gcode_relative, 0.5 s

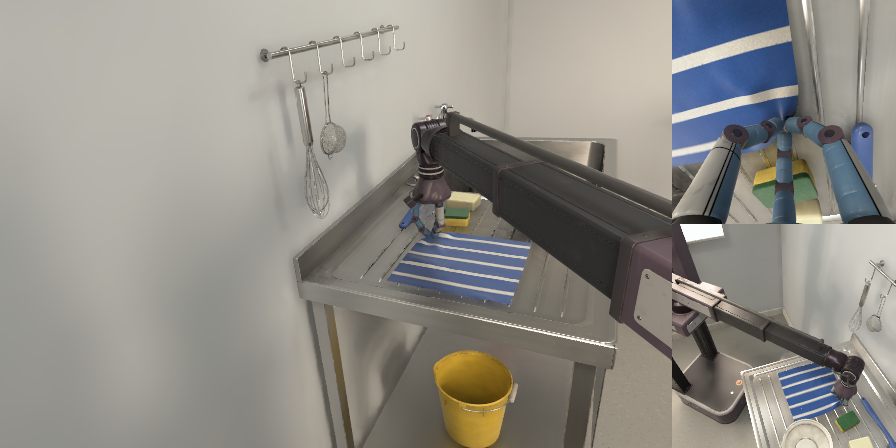R 968 -83 910, 1 0 -100, 100 1 1, 3, tips 0 -9 146, 9 5 147, -8 5 147. Camera 48 365 1428, 89 -20 -42, -27 -96 -12

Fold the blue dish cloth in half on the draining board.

G91 G1 X-1.1 Y1.4 Z4.1 A-7.6 B-7.3 C0.2 S7.2
M100 (thumb) 0.0 15.3 -8.8
M100 (index) -18.8 -10.7 -14.4
M100 (middle) 16.6 -9.8 -14.6
